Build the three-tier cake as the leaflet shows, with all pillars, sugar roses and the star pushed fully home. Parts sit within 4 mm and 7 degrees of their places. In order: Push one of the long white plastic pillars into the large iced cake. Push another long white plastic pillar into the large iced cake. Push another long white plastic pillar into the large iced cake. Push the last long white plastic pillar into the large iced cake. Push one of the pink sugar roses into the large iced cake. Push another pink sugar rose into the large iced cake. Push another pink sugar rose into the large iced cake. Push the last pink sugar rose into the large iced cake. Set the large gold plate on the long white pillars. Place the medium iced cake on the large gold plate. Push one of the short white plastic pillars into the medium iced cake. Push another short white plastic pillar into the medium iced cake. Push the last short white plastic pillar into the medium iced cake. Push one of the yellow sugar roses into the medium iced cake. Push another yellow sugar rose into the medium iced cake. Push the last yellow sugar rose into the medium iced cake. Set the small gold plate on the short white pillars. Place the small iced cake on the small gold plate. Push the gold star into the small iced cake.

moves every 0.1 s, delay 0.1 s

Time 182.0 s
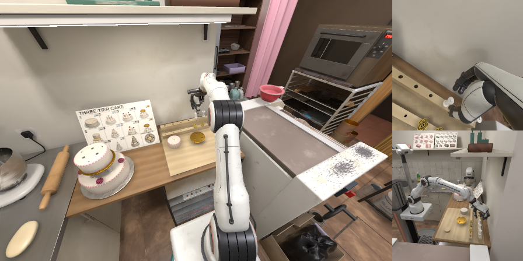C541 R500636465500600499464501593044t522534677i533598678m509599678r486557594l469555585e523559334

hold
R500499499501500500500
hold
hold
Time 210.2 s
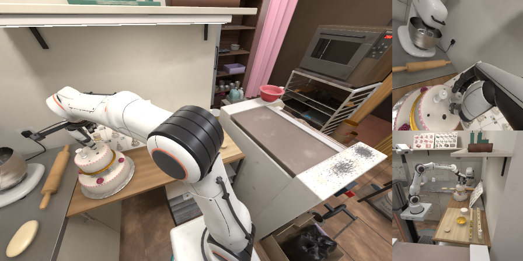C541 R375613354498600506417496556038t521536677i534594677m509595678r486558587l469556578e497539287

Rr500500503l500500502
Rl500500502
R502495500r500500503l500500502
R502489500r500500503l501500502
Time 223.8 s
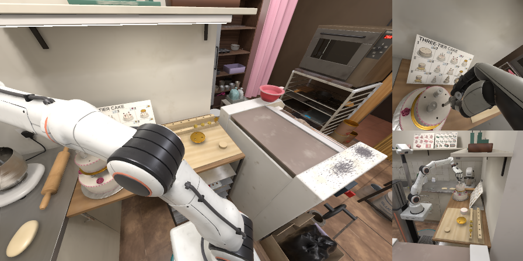C541 R385595346500600500524500597006t520551676i534578678m509577677r486561581l469558573e481546284

hold
R502502499501500500500
R502505498502500501500
R503507497503500502500
R503507497503500502500
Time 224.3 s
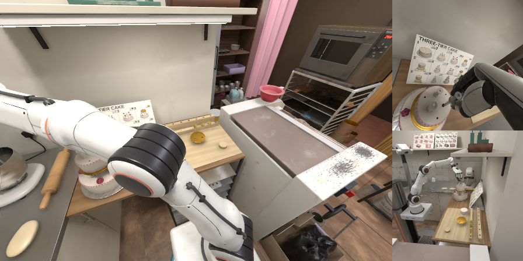C541 R386596346499600502524498597006t520551676i534578678m509577677r486561581l469558573e483545283

R502507498
R501509499
R501512500
R501515500
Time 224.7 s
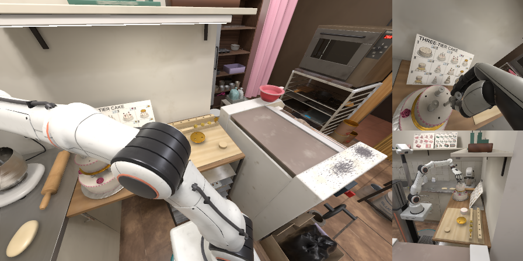C541 R386601346498600504524497597006t520551676i534578678m509577677r486561581l469558573e484544282

R501518500
R501519501
R501517501
R500514500
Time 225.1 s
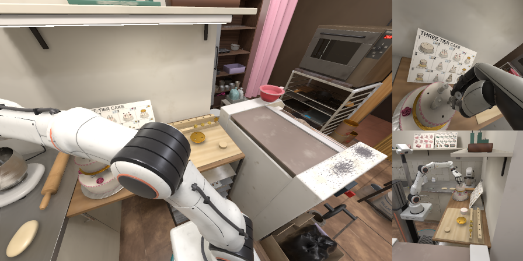C541 R385609346498600504524497597006t520551676i534578678m509577677r486561581l469558573e484544282

R500509500
R501505500
hold
Rt502506498m499499500
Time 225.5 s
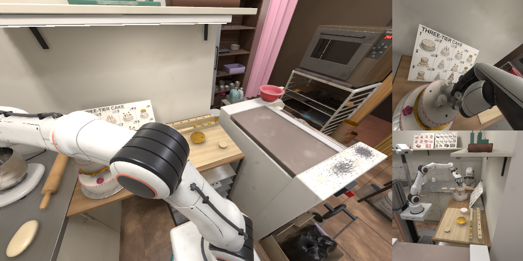C541 R385613346498600504524497597006t520551676i534578678m509577677r486561581l469558573e484545283

Ri499495498
Rt503508498i499494498r500500499l500501499
Rt502506499i499495498
Rt502504499i499497499m500501500
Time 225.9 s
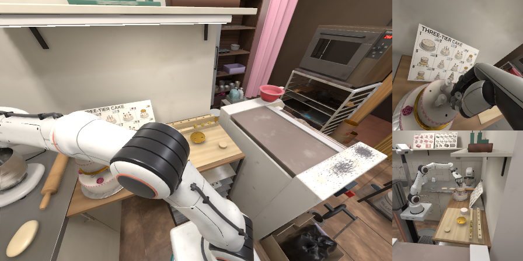C541 R385613346498600504524497597005t520551676i534577678m508576677r486561580l469559573e484545283

R501500500t500501500i500499500m501500500l501499501
Rt500499500i500501500m500501500r500500501
Rt500499500i500501500m500501500l500499501
Rt500498500i500502500m500502500
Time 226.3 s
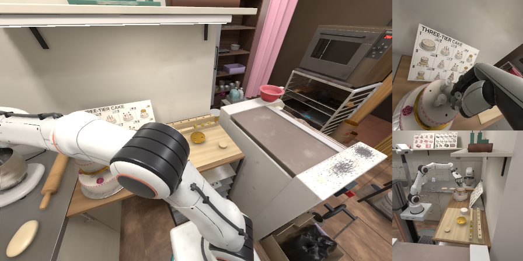C541 R385613346498600504524497597008t520549676i534579678m508577677r486560581l469558573e484545283

Rt500498500i500503500m500503500
Rt500494500i500507500m500508501r500499502l501500502
Rt501489500i500513500m500514501l502498504
Rt501486500i500516500m500517501r500495505l502497505
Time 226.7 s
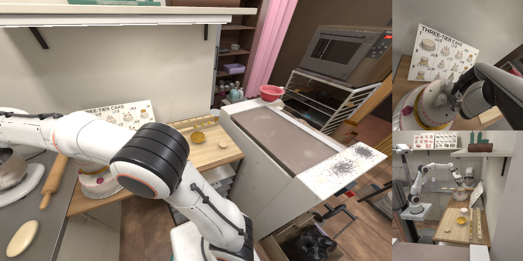C541 R385613346498600504524497597023t520543676i534587678m509586678r486560583l469557575e484545283

Rt501491500m500513500r500498508l501497505
Rt500497500l501498504
Rr500501505l500500502
R501498500r500500503l501500502
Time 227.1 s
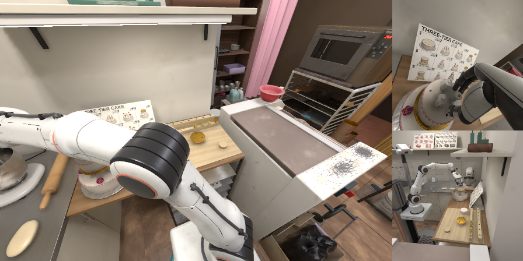C541 R385613346498600504524497597043t521534676i534598678m509599678r486557591l470554581e484545283

R501492500r500500503l501500502
R502485500499500499500
R503477500l500501502
R503472500498500499500
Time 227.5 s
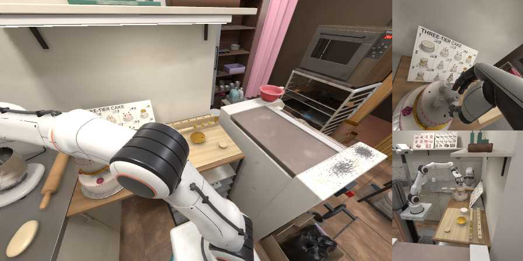C541 R385607346499600503524497597043t521535676i534598678m509599678r486557593l470554583e483545283

R502471499497500499500
R501475499
R500482500499500499500
R501488501
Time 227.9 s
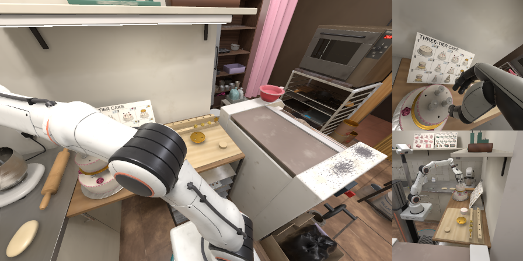C541 R385597346500600500524500597043t521535676i534598678m509599678r486557594l470555584e481546284

R501495501
hold
hold
Rt500498501i499503501m500499500
Rt500488502i498515503m499489495
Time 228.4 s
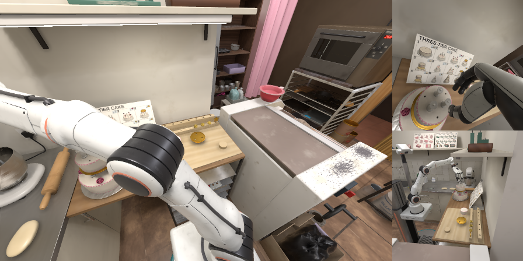C541 R385596346501600500524500597043t521534676i534598678m509599678r486557594l470555584e481546284

Rt500471503i495533503m498473470
Rt501463500i492536499m500465444
Rt501465497i493530496m502479442
Rt501478496i493518495m501493468
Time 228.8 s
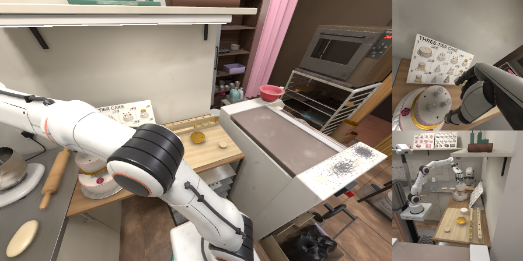C541 R385596346500600500524500597078t521501679i527635680m508564631r486557594l470555584e481546284

Rt500489497m500498488
Rm500500494
hold
hold
